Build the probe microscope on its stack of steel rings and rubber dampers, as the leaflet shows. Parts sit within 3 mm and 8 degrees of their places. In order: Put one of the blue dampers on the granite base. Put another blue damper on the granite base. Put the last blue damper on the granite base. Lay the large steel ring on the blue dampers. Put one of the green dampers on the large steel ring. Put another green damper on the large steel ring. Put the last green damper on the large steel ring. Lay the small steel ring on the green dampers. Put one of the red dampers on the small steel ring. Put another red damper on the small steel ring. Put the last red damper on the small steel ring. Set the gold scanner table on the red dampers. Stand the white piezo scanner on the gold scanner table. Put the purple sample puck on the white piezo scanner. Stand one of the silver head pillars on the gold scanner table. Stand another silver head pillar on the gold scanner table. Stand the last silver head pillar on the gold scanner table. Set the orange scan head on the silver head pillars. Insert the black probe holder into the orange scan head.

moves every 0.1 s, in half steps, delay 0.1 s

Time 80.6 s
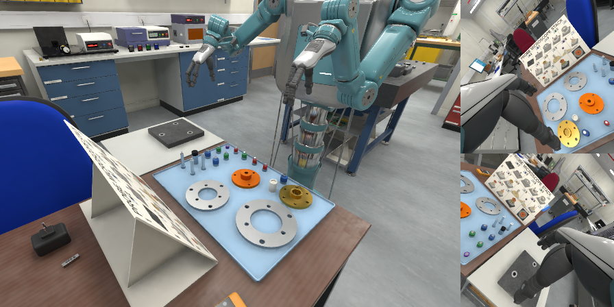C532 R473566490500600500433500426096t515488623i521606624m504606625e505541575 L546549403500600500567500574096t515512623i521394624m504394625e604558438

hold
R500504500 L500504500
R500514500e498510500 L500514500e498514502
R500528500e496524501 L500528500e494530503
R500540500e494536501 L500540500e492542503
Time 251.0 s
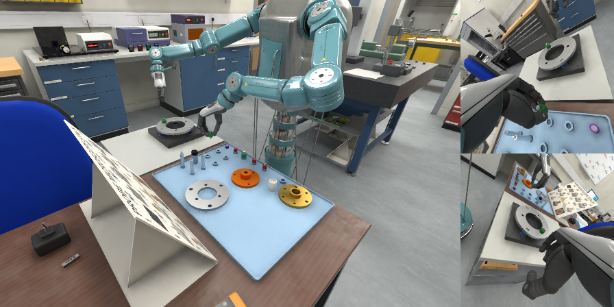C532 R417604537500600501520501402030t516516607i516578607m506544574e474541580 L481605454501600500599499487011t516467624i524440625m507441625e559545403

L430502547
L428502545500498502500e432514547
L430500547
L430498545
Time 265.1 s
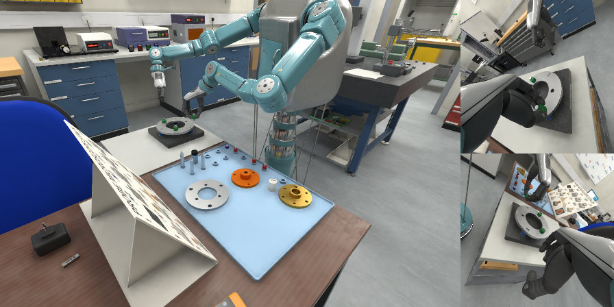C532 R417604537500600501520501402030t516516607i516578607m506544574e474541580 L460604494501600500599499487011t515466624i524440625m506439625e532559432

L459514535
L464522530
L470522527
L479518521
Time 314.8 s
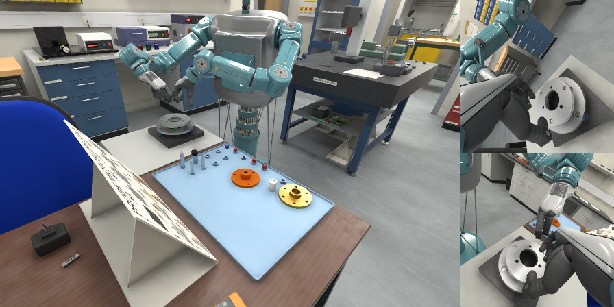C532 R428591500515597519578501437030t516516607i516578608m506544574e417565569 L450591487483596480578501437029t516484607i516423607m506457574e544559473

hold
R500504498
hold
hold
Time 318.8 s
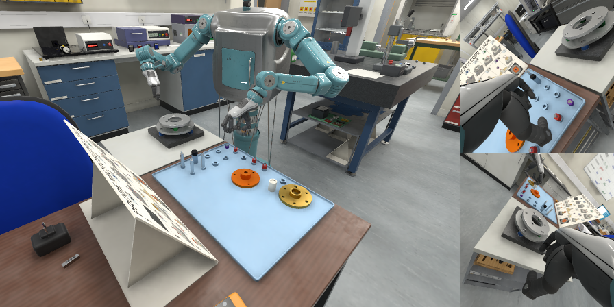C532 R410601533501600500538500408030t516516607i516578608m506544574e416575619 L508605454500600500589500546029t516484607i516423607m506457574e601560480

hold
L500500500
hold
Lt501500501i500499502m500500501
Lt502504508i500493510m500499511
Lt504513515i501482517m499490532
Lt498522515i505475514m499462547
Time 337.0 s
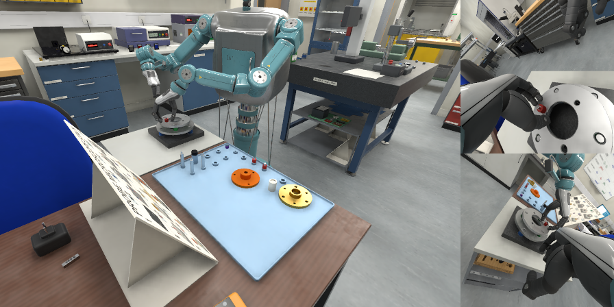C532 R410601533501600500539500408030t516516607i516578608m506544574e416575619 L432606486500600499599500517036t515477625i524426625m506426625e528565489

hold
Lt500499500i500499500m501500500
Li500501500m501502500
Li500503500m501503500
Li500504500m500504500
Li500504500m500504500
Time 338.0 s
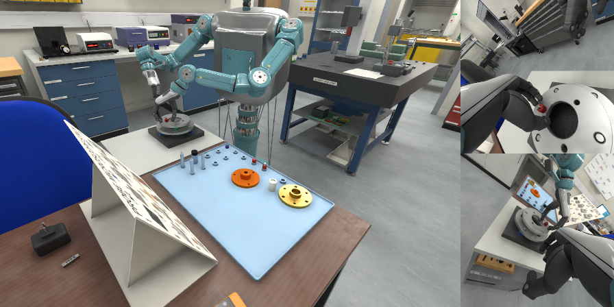C532 R410601533501600500539500408030t516516607i516578608m506544574e416575619 L432606486500600499599500517034t515477625i524427625m506429625e528565489

L500478500
L500474500
L502472498
L515478492
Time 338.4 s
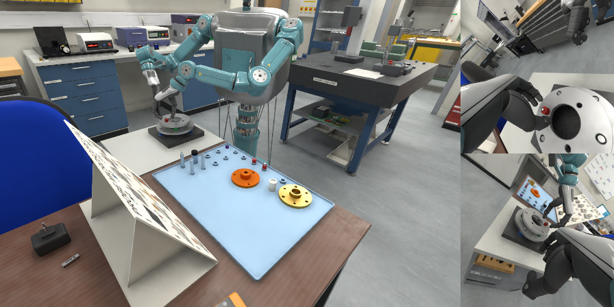C532 R410601533501600500539500408030t516516607i516578608m506544574e416575619 L432602486500600499599500517033t515477625i524429625m506429625e528564488

L530488483
L541496476
L546496473
L552498472500498500500
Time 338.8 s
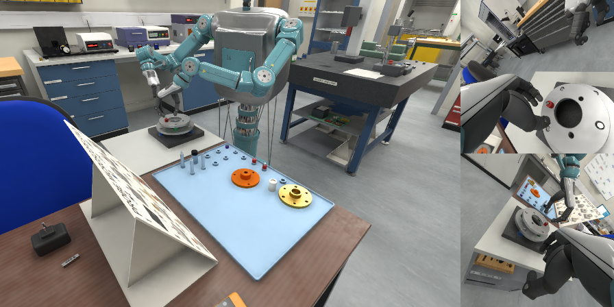C532 R410601533501600500539500408030t516516607i516578608m506544574e416575619 L437599483500600499599500517033t515477625i524429625m506429625e533564485

L558500469500496500500
L562502466500494500500
L565500464500492500500
L569500463502492498500
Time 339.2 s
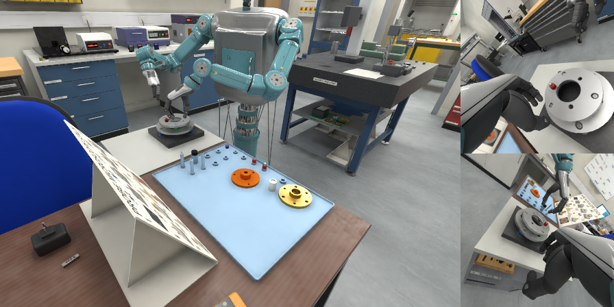C532 R410601533501600500539499408030t516516607i516578608m506544574e416575619 L449598477499600499598501519033t515477625i524429625m506429625e544566480

L571500463502492498500
L571500463500492500500
L573498461500490500500e571492485
L575498458500490498500
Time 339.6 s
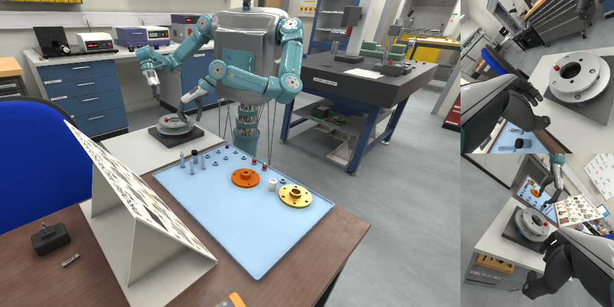C532 R410601533501600500539499408030t516516607i516578608m506544574e416575619 L464598469499600499597501525033t515477625i524429625m506429625e558567477

L576498456500490498500
L578500456502492500500
L578500456502492500500
L581504458500490500500
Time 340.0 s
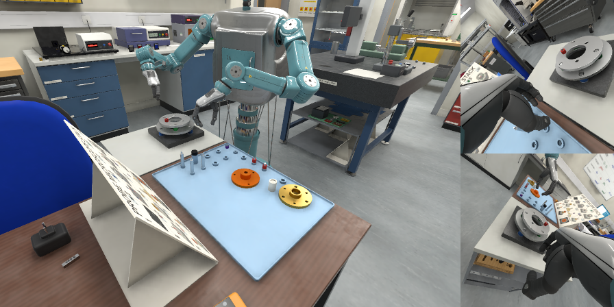C532 R410601533501600500539499408030t516516607i516578608m506544574e416575619 L480598460500600499595500532033t515477625i524429625m506429625e574565475

L581504458500490500500
L579504458500490500500
L577504458500492498500
L573506459500492498500
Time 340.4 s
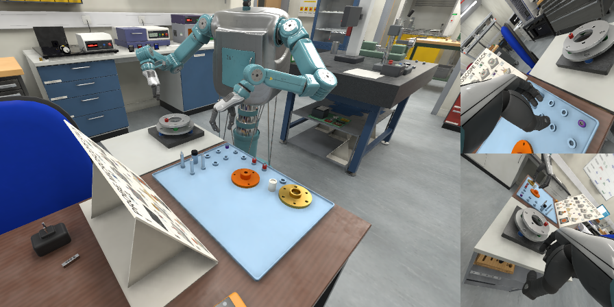C532 R410601533501600500539499408030t516516607i516578608m506544574e416575619 L497598451499600499592501539033t515477625i524429625m506429625e589561476

L569508461500492500500
L561520465500492500500
L556534469502492500500
L546544473
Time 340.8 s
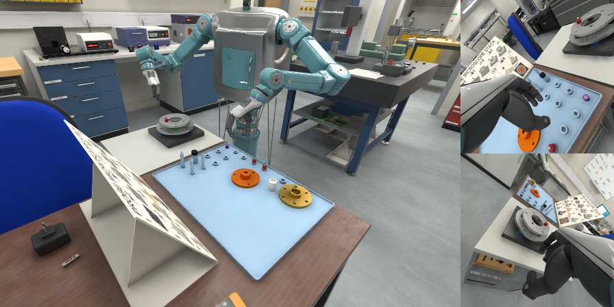C532 R410601533501600500539499408030t516516607i516578608m506544574e416575619 L512601443500600499590501544033t515477625i524429625m506429625e601557479

L541546474500498500500
L537544478
L534540483
L528538486
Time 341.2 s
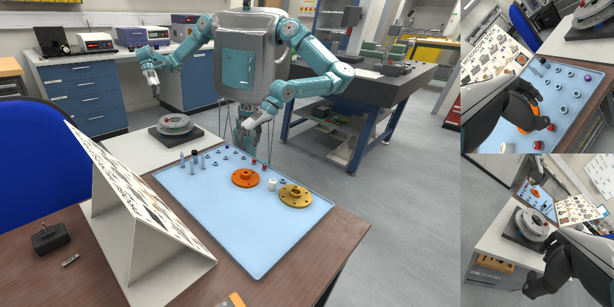C532 R410601533501600500538500408030t516516607i516578608m506544574e416575619 L521610438500600500589500546033t515477625i524429625m506429625e606556482

L522534487
L515520492
hold
hold
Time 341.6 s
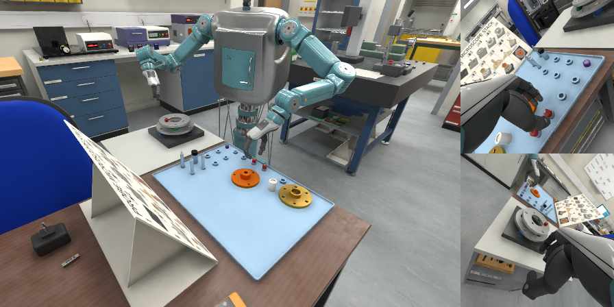C532 R410601533501600500539500408030t516516607i516578608m506544574e416575619 L525616435500600500589500546033t515477625i524429625m506429625e608557483

hold
L502508500
L504514501
L503520504
L500522502
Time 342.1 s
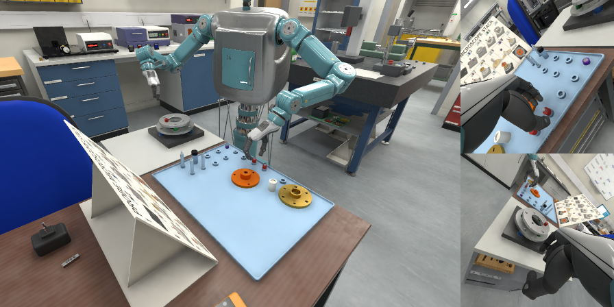C532 R410601533501600500539500408030t516516607i516578608m506544574e416575619 L526618435500600500589500546033t515477625i524429625m506429625e608557483

L500520500
L500516500
hold
hold
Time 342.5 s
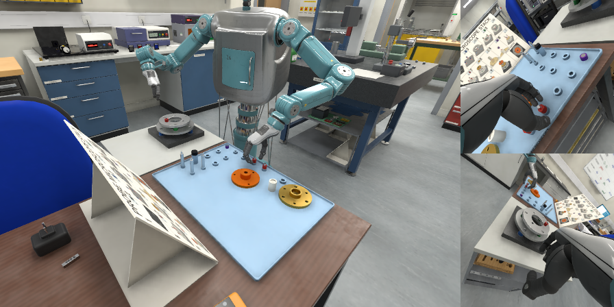C532 R410601533501600500539500408030t516516607i516578608m506544574e416575619 L526622435500600500589500546033t515477625i524429625m506429625e607559484

hold
Lt500495500i500504501m500504501
hold
Lt500495500i500504500m500505500
Lt500495500i500507500m500506500
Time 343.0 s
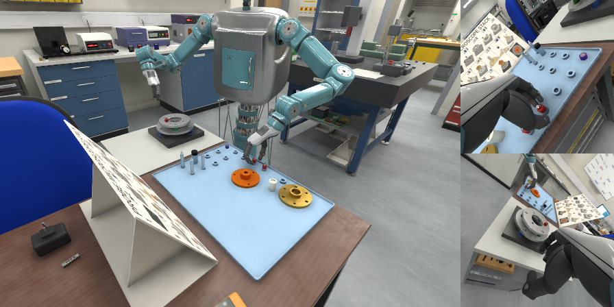C532 R410601533501600500539500408030t516516607i516578608m506544574e416575619 L526622436500600500589500546027t515474625i524431626m506432626e607559484

Lt500495500i500507500m500506500
Li500506500m500505500
Lt500495500i500507500m500506500
Lt500495500i500507500m500506500
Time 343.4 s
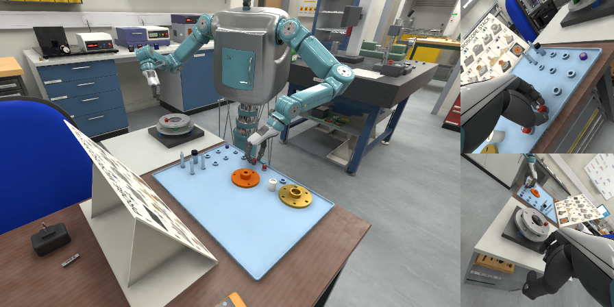C532 R410601533501600500539500408030t516516607i516578608m506544574e416575619 L526622436500600500589500546015t515468625i524438626m506438626e607559484

Lt500495500i500503500m500506500
Lt500497499i500503499m500502499
L502502500t500491497i499506497m500504497
Lt501486495i498509497m500507496
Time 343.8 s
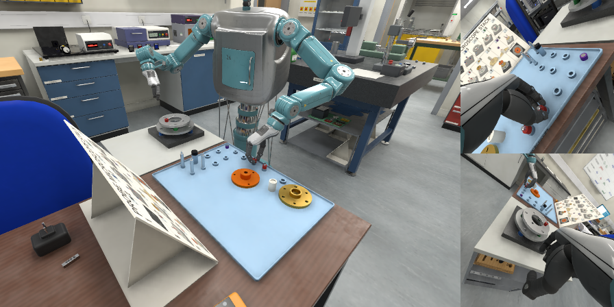C532 R410601533501600500538500408030t516516607i516578608m506544574e416575619 L526622435500600500589500546009t515466625i524442626m506442627e607559484

Li498508497
Lt501486495i498509497
Lm499508497
Lm499508496
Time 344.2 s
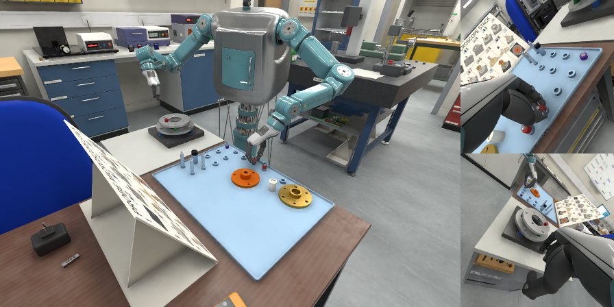C532 R410601533501600500538500408030t516516607i516578608m506544574e416575619 L526622435500600500589500546007t515464624i524442626m506442626e607559484

hold
Lt502486495i498510497m500508496
L500496500t502485495
L500492500
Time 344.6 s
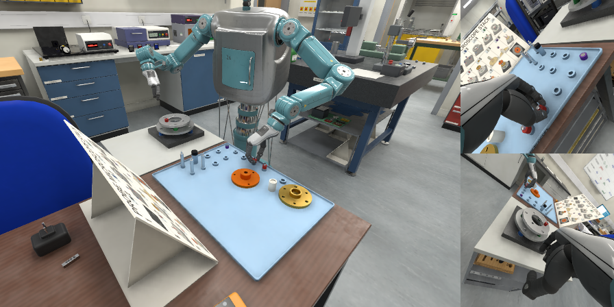C532 R410601533501600500539500408030t516516607i516578608m506544574e416575619 L526622435500600500589500546007t515464624i524443626m506442625e607559484

L502486500
L502482500
L500478500
L498474500
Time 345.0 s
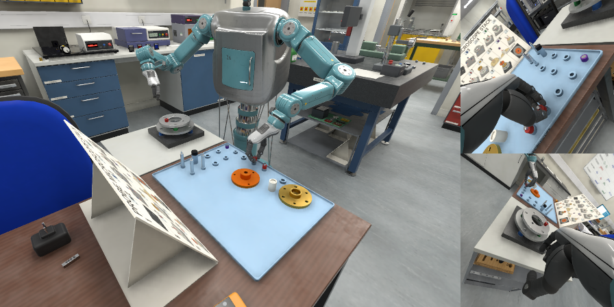C532 R410601533501600500539500408030t516516607i516578608m506544574e416575619 L526620435500600500589500546007t515464624i525443626m506442625e608558484

L496468503
L493460507
L488456512
L482454515e500482490
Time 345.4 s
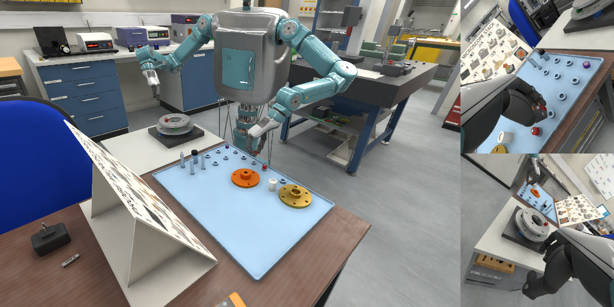C532 R410601533501600500539500408030t516516607i516578608m506544574e416575619 L526613436500600500589500546007t515464624i525443626m506442625e609555483

L475452520
L468454527500504498500
L456460533500506500500
L447468536500506500500
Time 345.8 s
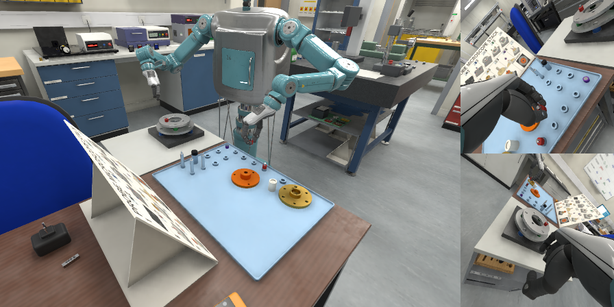C532 R410601533501600500539500408030t516516607i516578608m506544574e416575619 L520603440500600499589500545006t515464624i525443626m506442625e608553481

L442484543500506500500
L438496548502508500500
L437500550502508500500
L433500553500508500500
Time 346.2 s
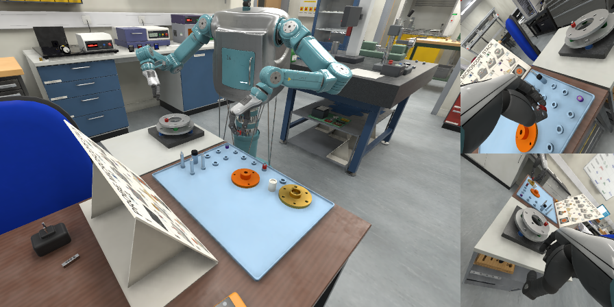C532 R410601533501600500539500408030t516516607i516578608m506544574e416575619 L509599449500600500591500541006t515464624i525443626m506442625e600557478

L431498553500508500500
L429498555500508500500
L427498555500508500500
L427500553500508502500
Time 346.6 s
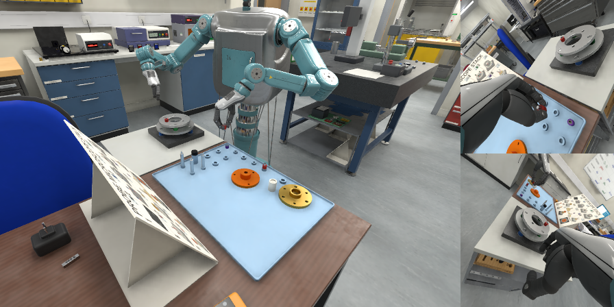C532 R410601533501600500539500408030t516516607i516578608m506544574e416575619 L494599460501600500594499535006t515464624i525443626m506442625e588563477

L427502553500508502500t503485495i497510496
L429502551500508500500
L431500553500508500500
L431500553500508500500
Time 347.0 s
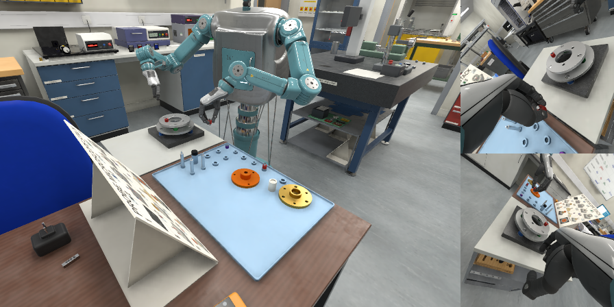C532 R410601533501600500539500408030t516516607i516578608m506544574e416575619 L479599471500600500595500530006t515464624i524443626m506442625e573568477

L431502553500508500500
L431502553500508500500
L433502551498508500500
L436500548498508500500
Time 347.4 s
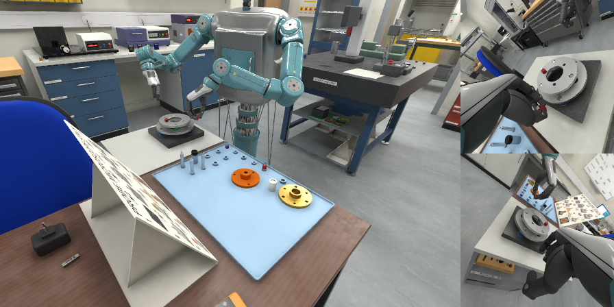C532 R410601533501600500539500408030t516516607i516578608m506544574e416575619 L465600482501600500597499524006t516464624i524443626m506442625e557571480

L440498545500508502500
L442498545500506502500e444492517
L444500545500506500500
L448500542
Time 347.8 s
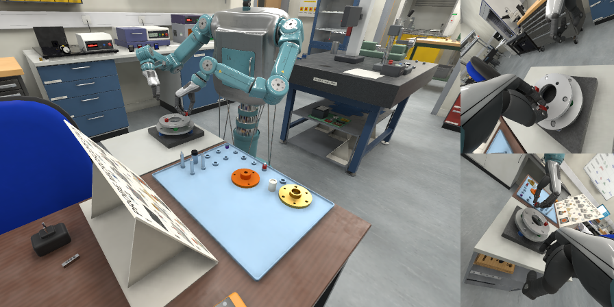C532 R410601533501600500539500408030t516516607i516578608m506544574e416575619 L452600492501600499598500519006t516464624i524443626m506442625e544570484

L455508537
L460514532
L464520530
L469520525
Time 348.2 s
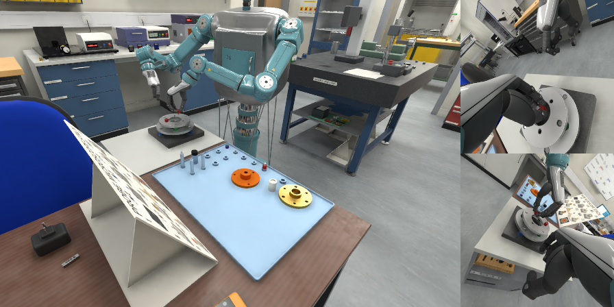C532 R410601533501600500539500408030t516516607i516578608m506544574e416575619 L442601500501600499599499517006t516464624i524443626m506442625e534570489

L482514515
hold
L500500502
hold
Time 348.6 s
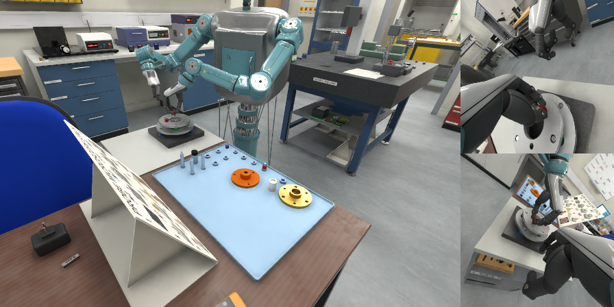C532 R410601533501600500539500408030t516516607i516578608m506544574e416575619 L437604504501600499598499517006t516464624i524443626m506442625e531570492

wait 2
L500500498
hold
L497502496
hold
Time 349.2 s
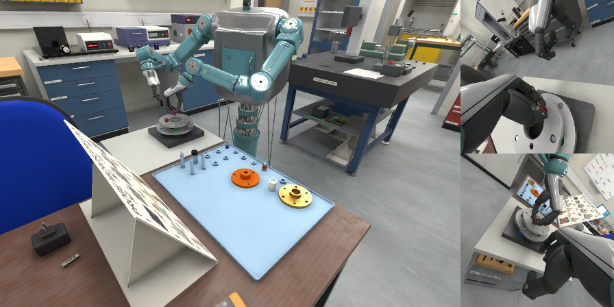C532 R410601533501600500539500408030t516516607i516578608m506544574e416575619 L437604504501600499599499517006t516464624i524443626m506442625e531570492

L498502498
L500504500
L500508500
L500508500
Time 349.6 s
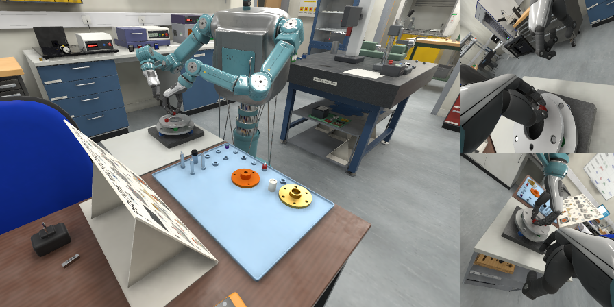C532 R410601533501600500539500408030t516516607i516578608m506544574e416575619 L437604503501600499599500517006t516464624i524443626m506442625e531570492

L500510500
L500512500
L500508500
L500506500
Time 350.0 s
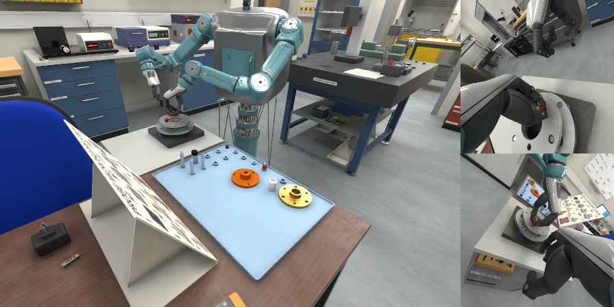C532 R410601533501600500539500408030t516516607i516578608m506544574e416575619 L437606503501600499598499517006t516465624i524443626m506443625e531571492

L500508500
L500500500
hold
hold
hold
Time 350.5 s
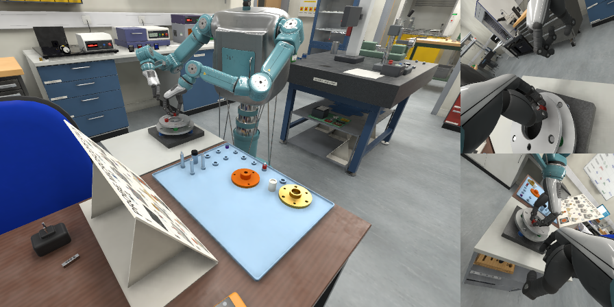C532 R410601533501600500539500408030t516516607i516578608m506544574e416575619 L437606503501600499598499517006t516465624i524443626m506443625e531571492

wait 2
Lt503485495m500506498
Lt501493498i499505498m500503499
Lt500501500i500499500m500500499
Lm500499500
Lt500502500i500498500m500498500
Lt500502500i500498500m500498500
Lt500503500i500497500m500496500
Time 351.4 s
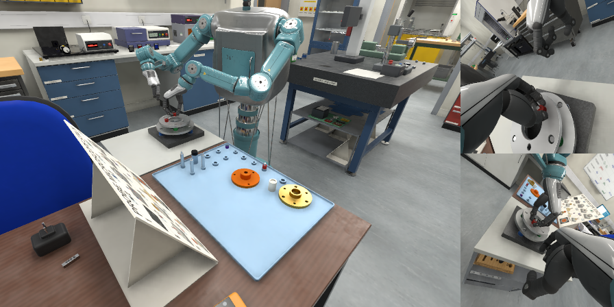C532 R410601533501600500539500408030t516516607i516578608m506544574e416575619 L437606503501600499598499517010t516467624i524442626m506441625e531571493

Lt500508500i499489500m500490500
Lt500510500i499485499m500488500
Lt500508500i500489499m500492500
Li500496500
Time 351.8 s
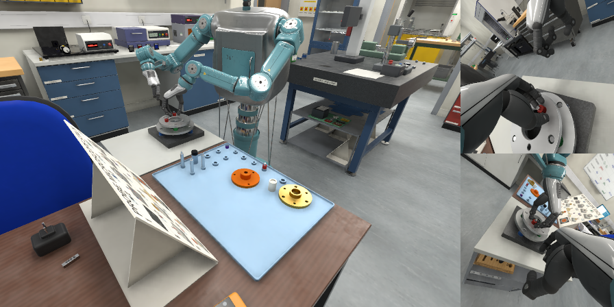C532 R410601533501600500539500408030t516516607i516578608m506544574e416575619 L437606503501600499598499517026t515473624i524432626m506432625e531571493

hold
Li500502500
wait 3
L500496500
L500490500
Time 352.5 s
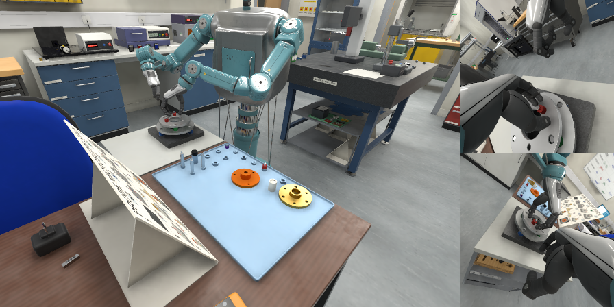C532 R410601533501600500539500408030t516516607i516578608m506544574e416575619 L437606503501600499598499517033t515478624i524429625m506429625e531571493

L500482500
L500478500
L500474498
L499472496
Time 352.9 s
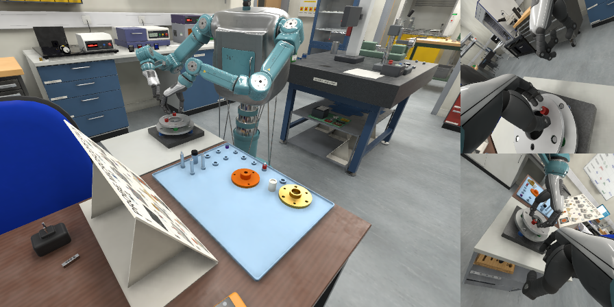C532 R410601533501600500539500408030t516516607i516578608m506544574e416575619 L437603503501600499599499517033t515478624i524429625m506429625e530570492

L510478488
L523488480
L534492473
L540494470
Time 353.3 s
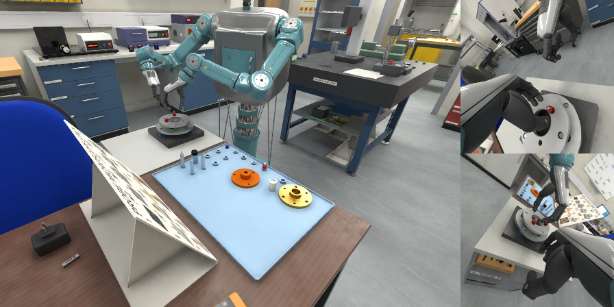C532 R410601533501600500539500408030t516516607i516578608m506544574e416575619 L439598501501600499598500517033t515478624i524429625m506429625e532569490

L543496465
L547500463
L550500458500496500500
L554500457500494500500
